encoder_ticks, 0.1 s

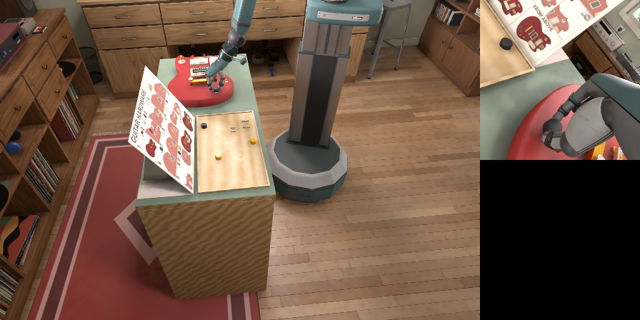R joints 54 60 103 -22 -2, 408 -450 928, 0 -3 -100, 61 -79 2, 9, tips 17 29 124, 16 62 125, 7 45 63. Torso joints 844. Base. Camera 1562 -25 1728, -67 -19 -72, -25 97 -2
2659,2735,3219,1803,2031,9,17,29,124,16,62,125,7,45,63,844,0,0,2048

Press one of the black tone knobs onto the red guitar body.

2658,2749,3212,1794,2022,0,18,41,121,18,51,122,7,45,63,844,0,0,2048
